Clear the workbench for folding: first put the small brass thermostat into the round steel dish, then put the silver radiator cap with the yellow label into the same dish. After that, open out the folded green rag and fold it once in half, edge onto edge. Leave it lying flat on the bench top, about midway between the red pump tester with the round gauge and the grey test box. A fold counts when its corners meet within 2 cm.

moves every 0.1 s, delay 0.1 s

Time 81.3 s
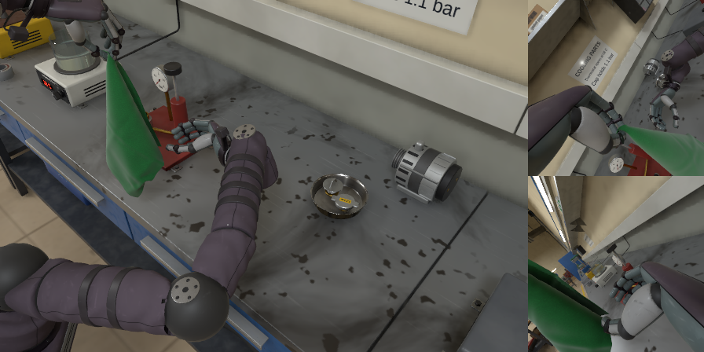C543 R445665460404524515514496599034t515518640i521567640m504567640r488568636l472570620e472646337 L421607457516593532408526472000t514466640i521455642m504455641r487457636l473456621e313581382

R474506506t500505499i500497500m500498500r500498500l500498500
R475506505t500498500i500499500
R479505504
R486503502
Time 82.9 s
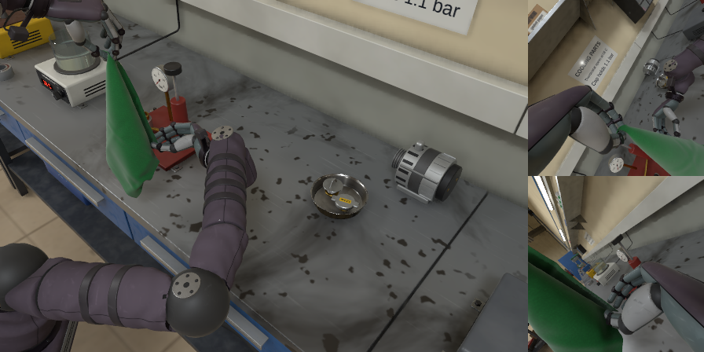C543 R434668462404524515514496599007t515529639i521553640m504551641r488555636l472556620e473646338 L421607457516593532408526472000t514466640i521455642m504455641r487457636l473456621e313581382

Rt500504500i500495500m500495500r500496500l500496500
Rt500504500i500495500m500495500r500496500l500495500
Rt500504500i500495500m500495500r500496500l500495500
Rt499505500i500495500r500496500l500495500
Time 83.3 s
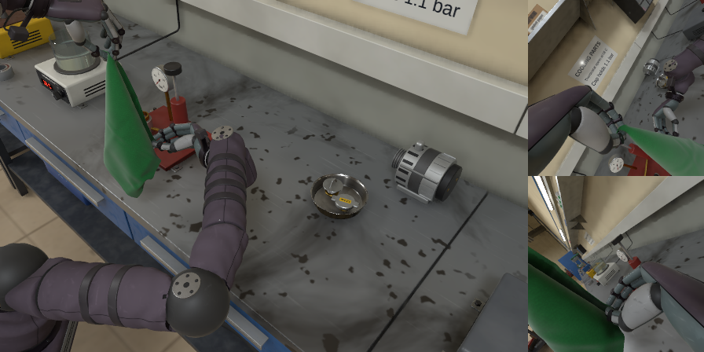C543 R434668462404524515514496599000t516533640i521547641m504545641r488550636l472550620e473646338 L421607457516593532408526472000t514466640i521455642m504455641r487457636l473456621e313581382

Rt499506500i500494500r500496500l500495500
Rt500503499i499497499r500495500l500497500
Rt500508497i499495497m500496498r500496500
Rt501512496i498492496
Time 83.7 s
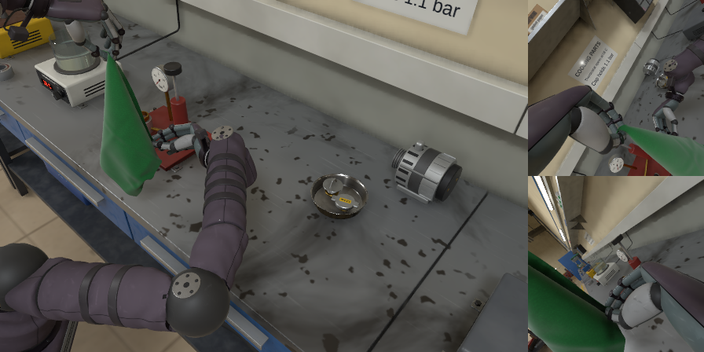C543 R434668462404524515514496599000t515533641i522546642m504544642r488544636l472545621e473646338 L421607457516593532408526472000t514466640i521455642m504455641r487457636l473456621e313581382

Rt501515496i499491496m500495497
Rt501514496
hold
hold
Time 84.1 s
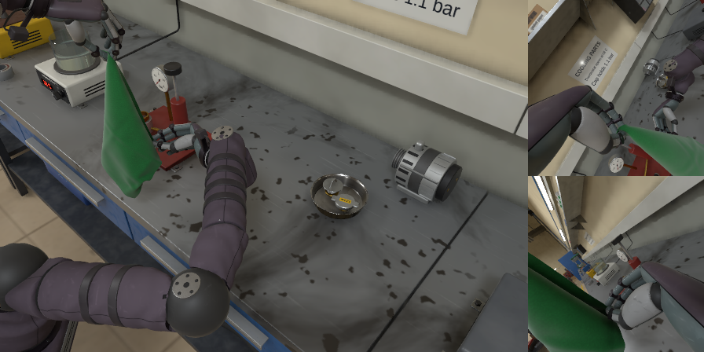C543 R434668462404524515514496599000t515536640i522545642m504543641r488542636l472545621e473646338 L421607457516593532408526472000t514466640i521455642m504455641r487457636l473456621e313581382

hold
hold
hold
hold
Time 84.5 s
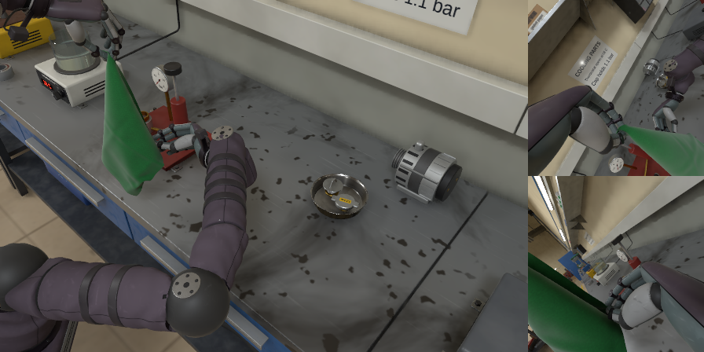C543 R434668462404524515514496599000t515536640i523545642m504543641r488542636l472545621e473646338 L421607457516593532408526472000t514466640i521455642m504455641r487457636l473456621e313581382

hold
hold
hold
hold
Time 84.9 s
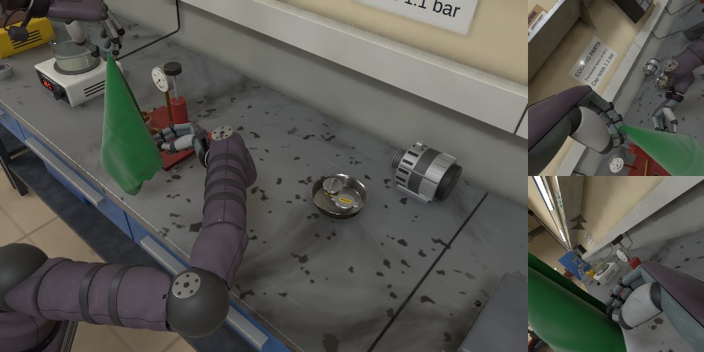C543 R434668462404524515514496599000t515536640i523545642m504543641r488542636l472545621e473646338 L421607457516593532408526472000t514466640i521455642m504455641r487457636l473456621e313581382

hold
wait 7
Rt501511497i498493497m500497498r500501500l500501500
Rt501504498i498500498m500503499r499506501l500506501
Rt500494499i499510499m500512499r500513500l500512500
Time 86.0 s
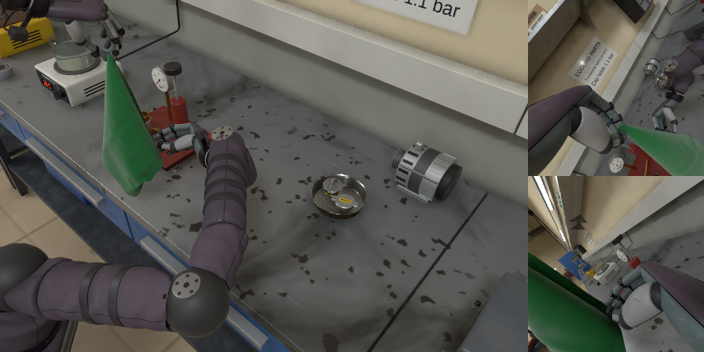C543 R434668462404524515514496599000t514536640i522546641m503544641r487544636l472547621e473646338 L421607457516593532408526472000t514466640i521455642m504455641r487457636l473456621e313581382

Rt501489500i499513499m501514499l500515500
Rt501487501i499513500m501514500r501510499
Rt500493500i500507500m500507500r500507500l500507500
Ri500502500m500502501
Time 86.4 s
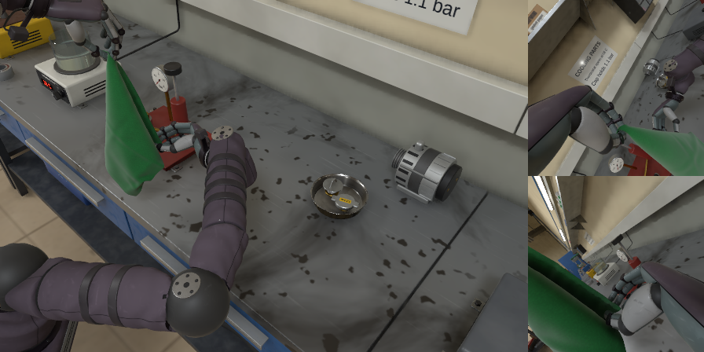C543 R434668462404524515514496599021t515524640i521560641m504560640r488558635l472562621e473646338 L421607457516593532408526472000t514466640i521455642m504455641r487457636l473456621e313581382

Ri500499500l500501500
R498500500
R495501501
R491501502
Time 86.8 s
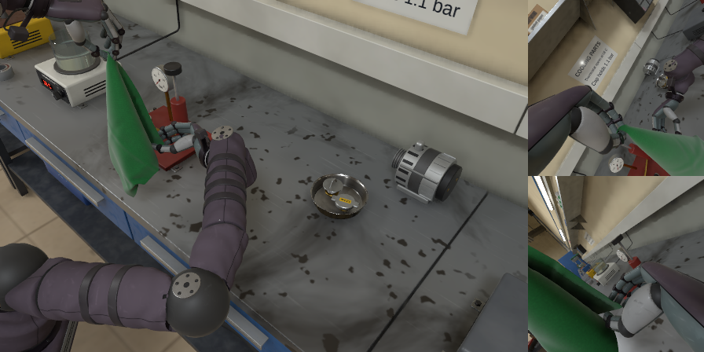C543 R434668463404524515514496599020t515524639i521559641m504560641r488560636l472563621e473646339 L421607457516593532408526472000t514466640i521455642m504455641r487457636l473456621e313581382

R490501502
R491501501
R494501500
hold
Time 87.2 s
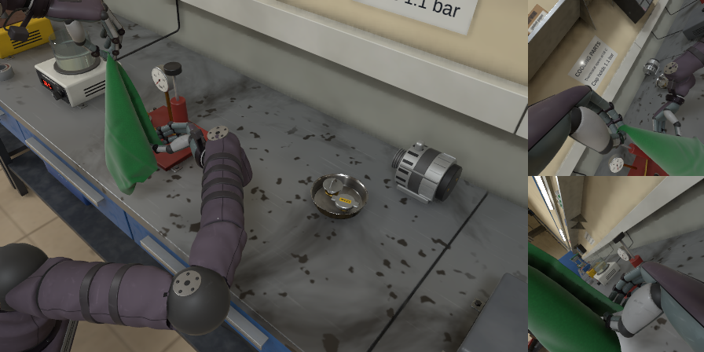C543 R431669463404524515514496599020t515524639i521559641m504560641r488560636l472563621e473646339 L421607457516593532408526472000t514466640i521455642m504455641r487457636l473456621e313581382

hold
Rt500504501i500495500m500494500r500495500l500495500
hold
Rt500504500i500495500m500494499r500495500l500495500
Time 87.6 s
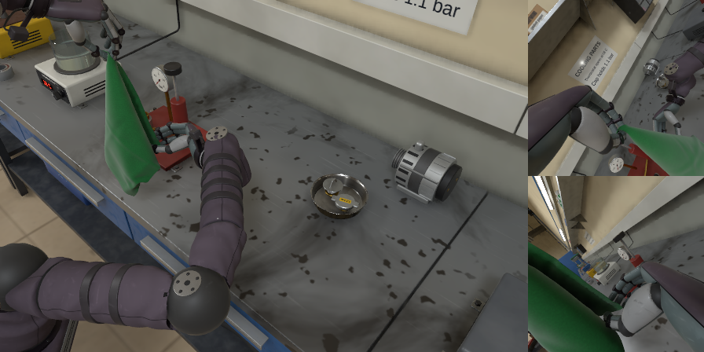C543 R431669463404524515514496599013t515527640i521556641m504555641r488557636l472559621e473646339 L421607457516593532408526472000t514466640i521455642m504455641r487457636l473456621e313581382

Rt500505500i500495500m500494500r500495500l500495500
Rt500505500i500495500m500495500r500495500l500495500
Rt500505500i500495500m500495500r500495500l500495500
Rt500505500i500495500m500494500r500495500l500495500
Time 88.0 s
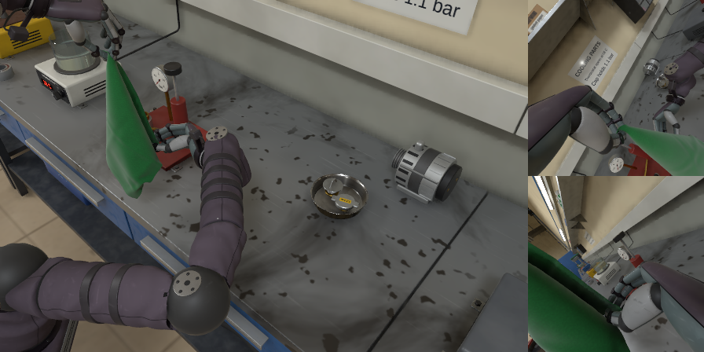C543 R431669463404524515514496599002t515533640i521550641m504549641r488551636l472553621e473646339 L421607457516593532408526472000t514466640i521455642m504455641r487457636l473456621e313581382

Rt500505500i500495500m500495500r500495500l500495500
Rt500505500i500494500m500495500r500495500l500495500
Rt500507499i500494499r500495500l500495500
Rt500503499i500496499m500499499
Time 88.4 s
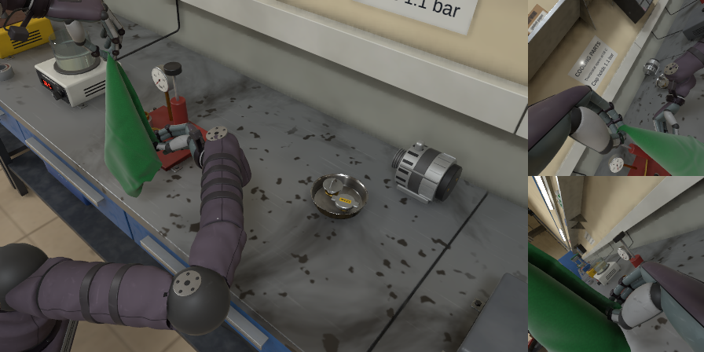C543 R431669463404524515514496599000t515534641i521546642m504544641r487544636l472547621e473646339 L421607457516593532408526472000t514466640i521455642m504455641r487457636l473456621e313581382

Rt500508497i499495497m500497498
Rt500513496i499493496m500496498
Rt501515495i498492496
hold
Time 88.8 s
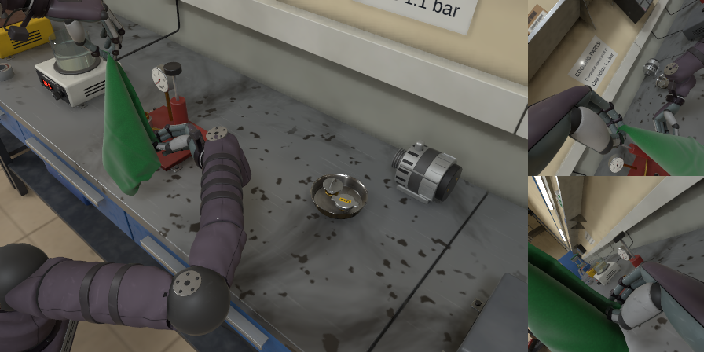C543 R431669463404524515514496599000t516535640i522547642m504542641r487543636l472545621e473646339 L421607457516593532408526472000t514466640i521455642m504455641r487457636l473456621e313581382

hold
hold
hold
hold
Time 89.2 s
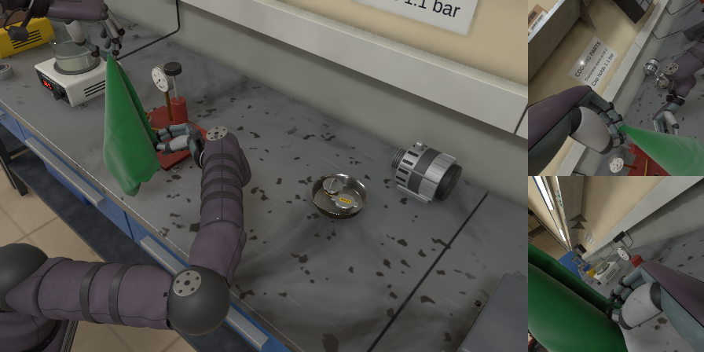C543 R431669463404524515514496599000t515535640i521547642m504542641r487543636l472545621e473646339 L421607457516593532408526472000t514466640i521455642m504455641r487457636l473456621e313581382

hold
hold
hold
hold
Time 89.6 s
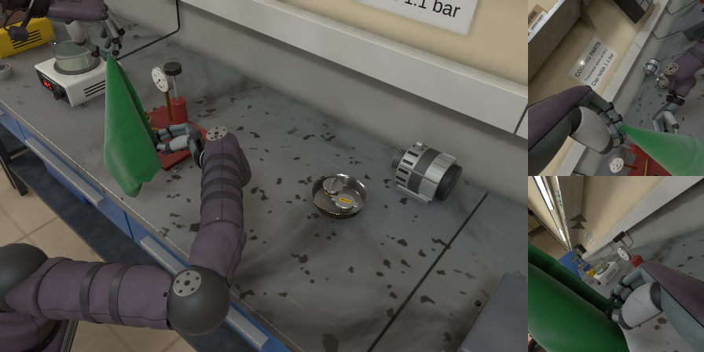C543 R431669463404524515514496599000t515535640i521547642m504542641r487543636l472545621e473646339 L421607457516593532408526472000t514466640i521455642m504455641r487457636l473456621e313581382

hold
hold
hold
hold
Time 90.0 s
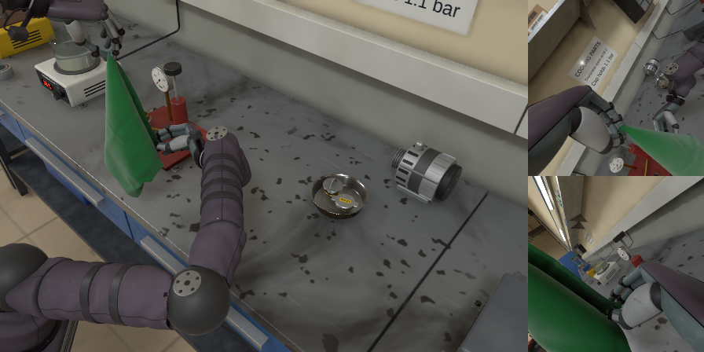C543 R431669463404524515514496599000t515535640i521547642m504542641r487543636l472545621e473646339 L421607457516593532408526472000t514466640i521455642m504455641r487457636l473456621e313581382

hold
R506497491500501496500 L500499498499499500500
R514494481500502492500 L501500497499498499500
R523490470501504488500 L502500496498497498500
R528487464501505485500 L502501495498496497500
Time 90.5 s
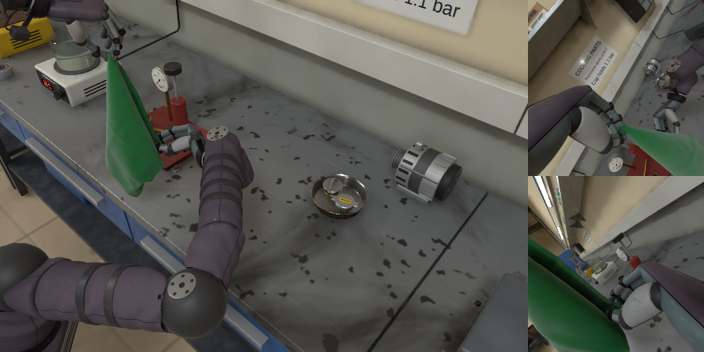C543 R435668459406531517516495599000t515535640i521547642m504542641r487543636l472545621e470642334 L421607456516594531408526470000t514466640i521455642m504455641r487457636l473456621e313581381

R533485459501506482500 L503502496497496497500
R536483456501506480500 L504504497497495497500
R537481457501507479500e469477460 L504506498497495497500
R536479460501507479500e469479464 L505507499497495496500
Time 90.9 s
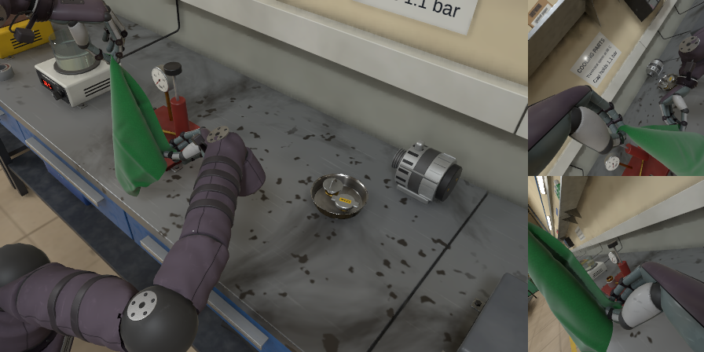C543 R447664445417550524522490597000t515535640i521547642m504542641r487543636l472545621e460632320 L423608455518594529411528464000t514466640i521455642m504455641r487457636l473456621e314580380

R533478463500508480500 L505508500497495495500
R530477464499508480500 L505509500498495495500
R528476465498509480500 L506511501499495494500
R527474467498509480500i499491496 L507512501499495494500
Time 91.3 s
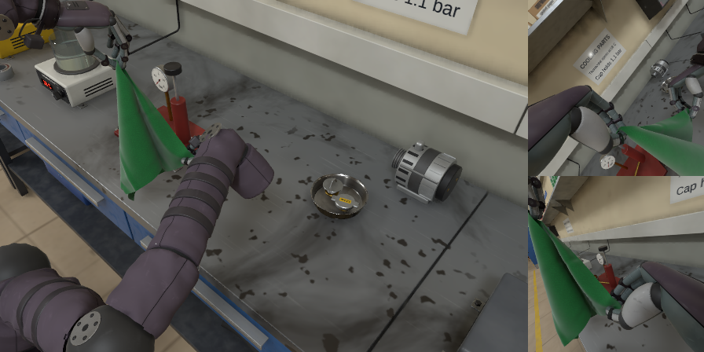C543 R459658434433568531528484595000t515535640i521547642m504542641r487543636l472545621e449624310 L425611455521594527415531458000t514466640i521455642m504455641r487457636l473456621e315580379

R525473469498509480500 L508514501499495494500
R524472472498509480500 L509516501499495494500
R524473475498509480500 L510518502500495494500
R525474480498509480500 L511518503500495494500
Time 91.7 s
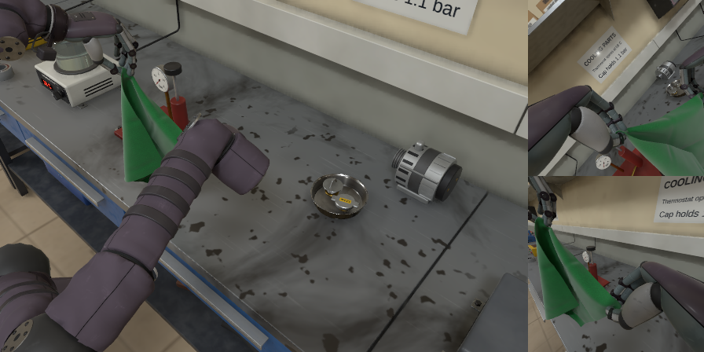C543 R469650424454581536534479592000t515535640i521547642m504542641r487543636l472545621e437617304 L429616456526593527420536453000t514466640i521455642m504455641r487457636l473456621e318580376

R525476487498510480500 L513519504500495494500
R525478495498511481500 L515519506500495493500
R525480504497511481500 L519522511501495492500
R525481512497512481500 L523523518502496492500
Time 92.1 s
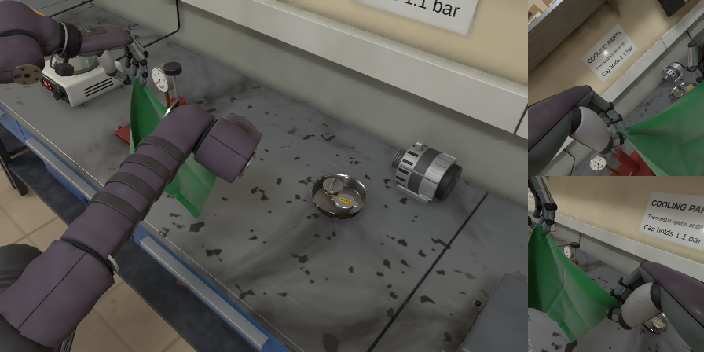C543 R479643421477590537540474588000t515535640i521547642m504542641r487543636l472545621e428609304 L434623458531591529425542448000t514466640i521455642m504455641r487457636l473456621e324582373

R526483520497512481500 L527525526503496492500
R527486524498513481500 L530525532503496492500
R528489527498513481500 L531525536503496491500
R529493528498512482500 L533524536503497491500
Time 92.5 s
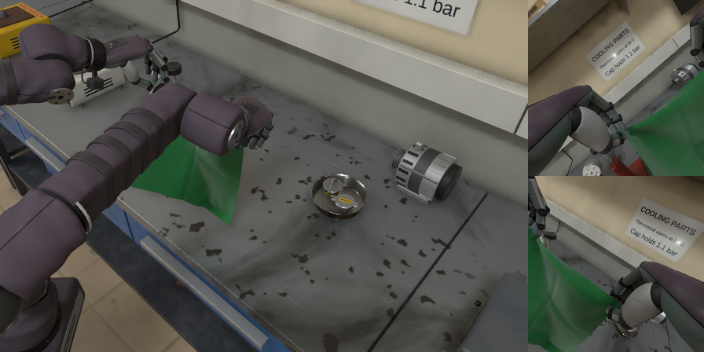C543 R490639428502593536546467583000t515536640i521547642m504542641r487543636l472545621e420596314 L445631467538587532432550446000t514466640i521455642m504455641r487457636l473456621e337589375

R532498531499510486500 L533521537504497492500
R535504533500507490500 L534519537505497492500
R535508535501505493500 L534516537506497493500
R532511535502504495500 L532514535506498494500
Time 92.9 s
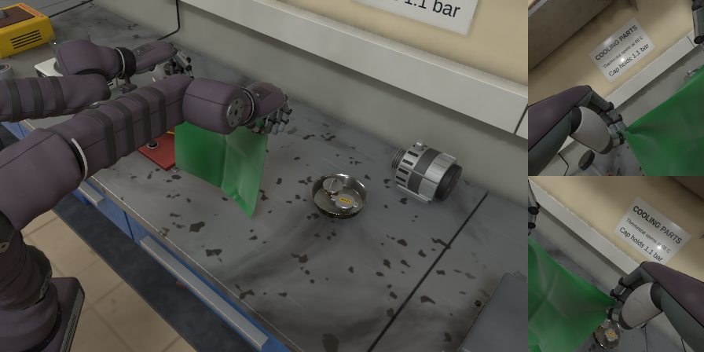C543 R502639439518593533549462579000t515536640i521547642m504542641r487543636l472545621e420586331 L457638480544582538438558447000t514466640i521455642m504455641r487457636l473456621e351601380

R527511533502503495500 L527511532505498494500
R522511527501503496500 L522508527504498495500
R514507518 L514505517
hold
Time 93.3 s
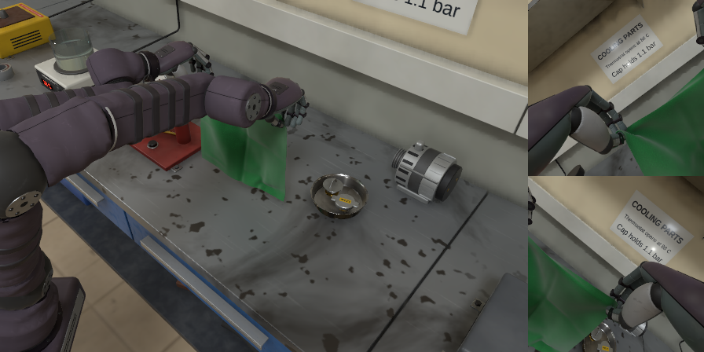C543 R511643449522592534550460577000t515536640i521547642m504542641r487543636l472545621e423584344 L466641489547578542442563448000t514466640i521455642m504455641r487457636l473456621e360614387

R502500501
hold
hold
hold
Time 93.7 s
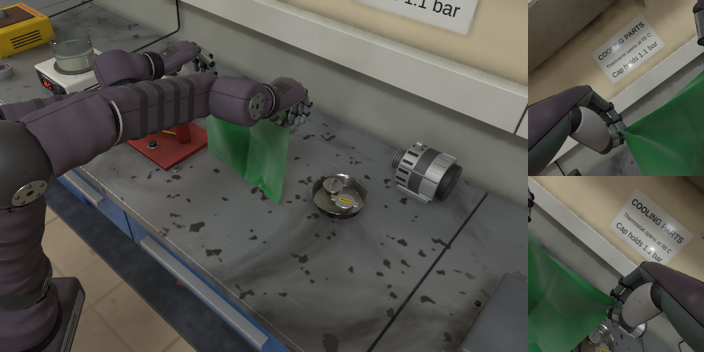C543 R511644449523591534550459577000t515536640i521547642m504542641r487543636l472545621e424583346 L466641490547577542443564448000t514466640i521455642m504455641r487457636l473456621e361615387

R498499499
hold
hold
hold
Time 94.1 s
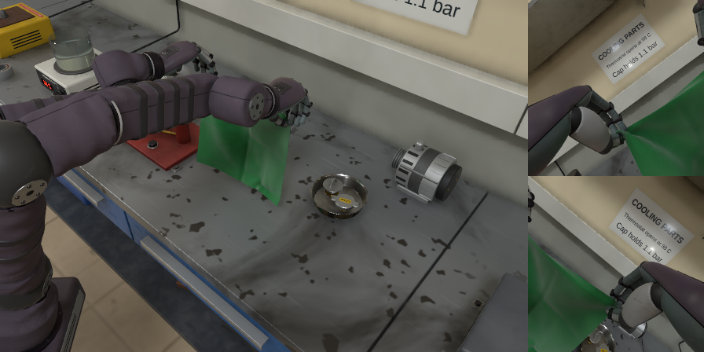C543 R511644449523591534550459577000t515536640i521547642m504542641r487543636l472545621e424583346 L466641490548577542443564448000t514466640i521455642m504455641r487457636l473456621e361615387

hold
hold
hold
hold
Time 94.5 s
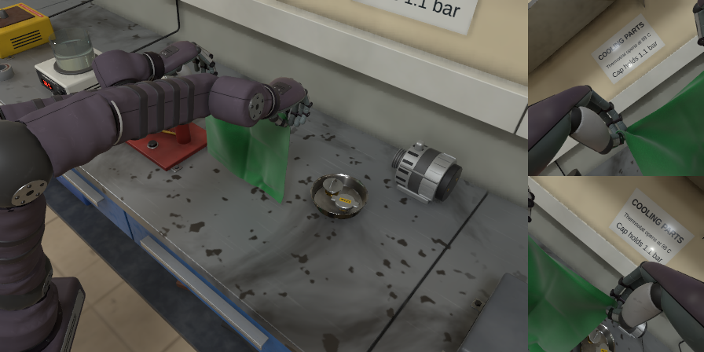C543 R511644449523591534550459577000t515536640i521547642m504542641r487543636l472545621e424583346 L466641490547577542443564448000t514466640i521455642m504455641r487457636l473456621e361615387

hold
hold
hold
hold
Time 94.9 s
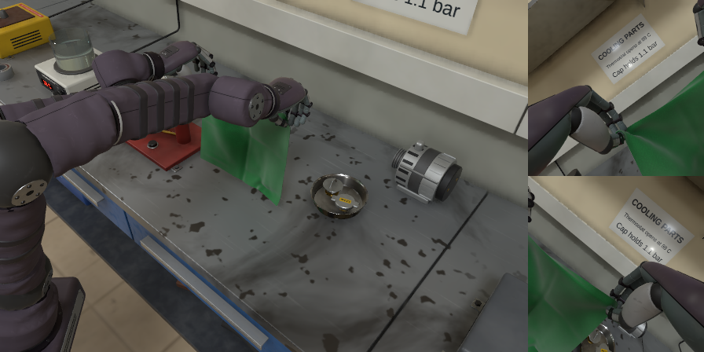C543 R511644449523591534550459577000t515536640i521547642m504542641r487543636l472545621e424583346 L466641490547577542443564448000t514466640i521455642m504455641r487457636l473456621e361615387

hold
hold
hold
hold
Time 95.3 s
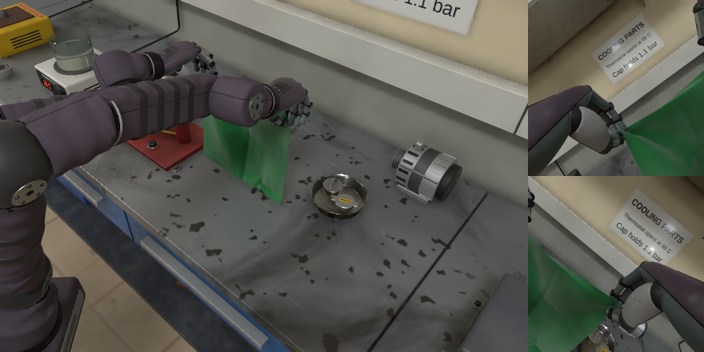C543 R511644449523591534550459577000t515536640i521547642m504542641r487543636l472545621e424583346 L466641490547577542443564448000t514466640i521455642m504455641r487457636l473456621e361615387

hold
hold
hold
hold
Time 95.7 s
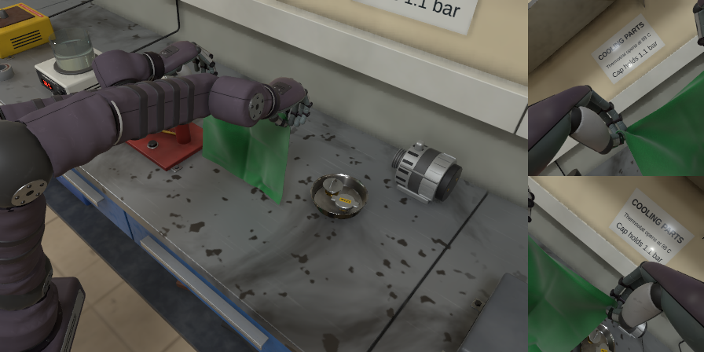C543 R511644449523591534550459577000t515536640i521547642m504542641r487543636l472545621e424583346 L466641490547577542443564448000t514466640i521455642m504455641r487457636l473456621e361615387

hold
hold
hold
hold
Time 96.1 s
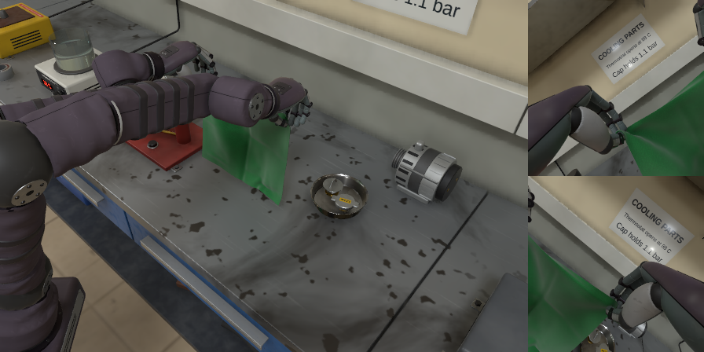C543 R511644449523591534550459577000t515536640i521547642m504542641r487543636l472545621e424583346 L466641490547577542443564448000t514466640i521455642m504455641r487457636l473456621e361615387

hold
hold
hold
hold
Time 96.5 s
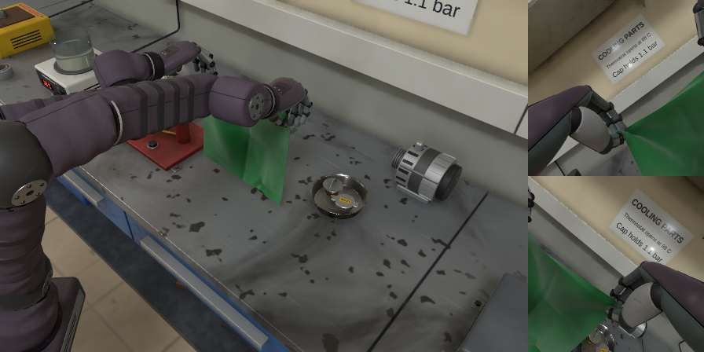C543 R511644449523591534550459577000t515536640i521547642m504542641r487543636l472545621e424583346 L466641490547577542443564448000t514466640i521455642m504455641r487457636l473456621e361615387

hold
hold
hold
hold
R496506494 L494506495500502502500
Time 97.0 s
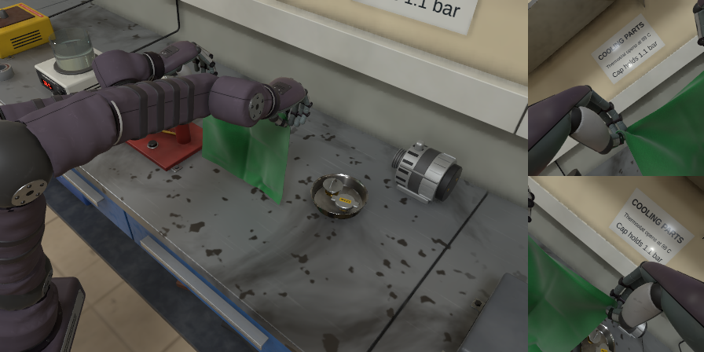C543 R511644449523591534550459577000t515536640i521547642m504542641r487543636l472545621e424583346 L466641490547577542443564448000t514466640i521455642m504455641r487457636l473456621e361615387

R493514488500499500500 L490515490500503505500
R487524481499498501500 L485523485500504508500
R481531477498497501500 L481529480500505510500
R477537473498497502500 L476533476500507512500
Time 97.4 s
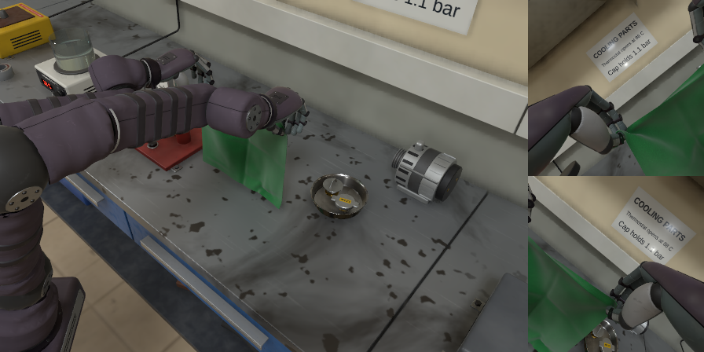C543 R508650445522592533549460578000t515536640i521547642m504542641r487543636l472545621e423584342 L462648486544580541437559451000t514466640i521455642m504455641r487457636l473456621e358611385

R474540470497497502500 L472536472499508513500
R474540468497496502500 L471539471499510513500
R473540468496496502500 L472542470499511513500
R473540469495496502500 L472544471499512513500
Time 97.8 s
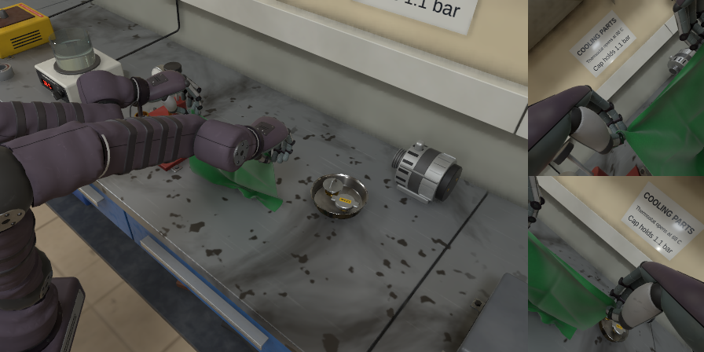C543 R500664435518593531546464581000t515536640i521547642m504542641r487543636l472545621e420585335 L454661477536586536424549457000t514466640i521455642m504455641r487457636l473456621e352603383

R473541470495496502500 L472544471498512513500
R472541470495495503500 L472543470498513513500
R471541470495495503500 L472543469498513512500
R470541469495495503500 L470543470498513512500
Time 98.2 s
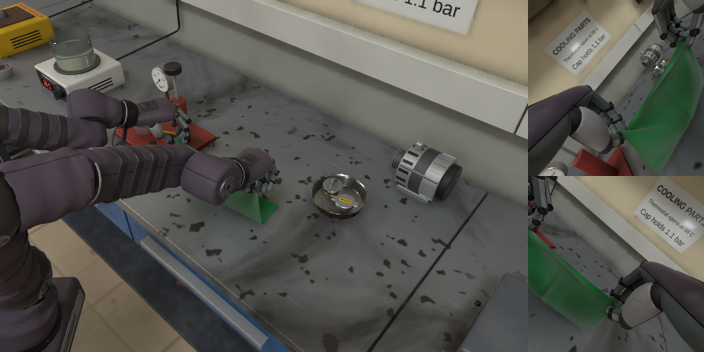C543 R491677426514595527543469585000t515536640i521548642m504542641r487543636l472545621e419587328 L445675467528591531413537468000t514466640i521455642m504455641r487457636l473456621e344597386

R470541468495495502500 L469544471499513512500
R471542467495495502500 L469543472499512512500
R473542466495495502500 L472543471500512512500
R473541467495495502500 L474540470500511511500
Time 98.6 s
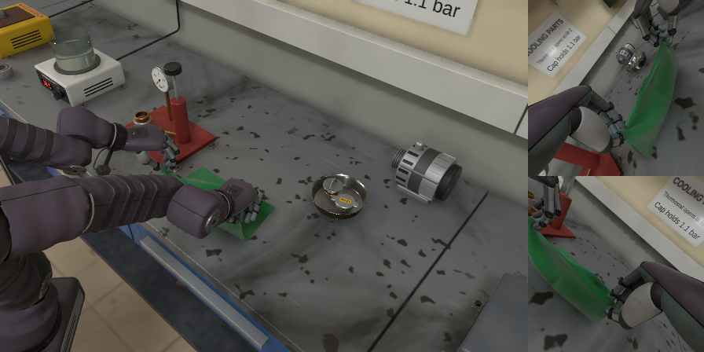C543 R481691415511597522539475589000t516536640i521548642m504543641r487543636l472545621e418590322 L435690457520594527405525481000t514466640i522455642m504455641r487457636l473456621e340595389

R472540469495495502500 L474538471500511511500
R472537470495495502500 L473534471500509510500
R472533471496495502500 L473531473500508509500
R475527473496496502500 L476526475500506507500
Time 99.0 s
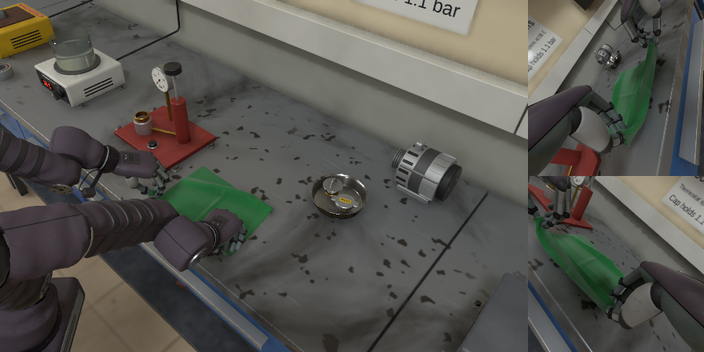C543 R472704405508598518535481592000t516536640i521548642m504543641r487543636l472545621e419593317 L427702447512596525401515492000t514466640i522455642m504455641r487457636l473456621e339594389

R478521477497496501500 L479520479499505505500
R485513484 L484513486499503504500
hold
R497502496 L495502498
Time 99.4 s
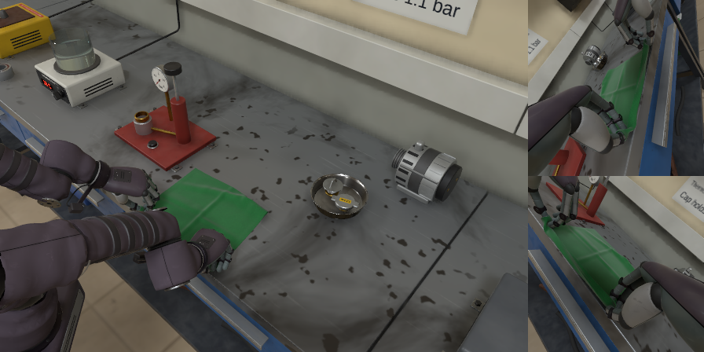C543 R466710399506599516532483593000t516536640i521548642m504543641r487543636l472545621e418595314 L422707441509597524401510496000t514466640i522455642m504455641r487457636l473456621e338593387

hold
hold
L498500501
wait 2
R505489506499501501500 L502491505502499499500
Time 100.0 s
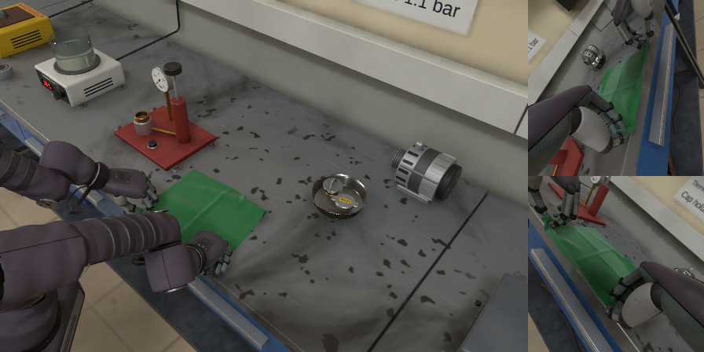C543 R466710399506599516532483593000t516536640i521548642m504543641r487543636l472545621e418595314 L422707441509597524401510496000t514466640i522455642m504455641r487457636l473456621e338593388

R511479512498503501500 L507482510503498497500
R517467520496504501500e489473540 L513470517504498495500
R521459525495506501500e484469549 L518462522505497494500e498497494
R525453530495506502500e482469554 L523456527506496492500
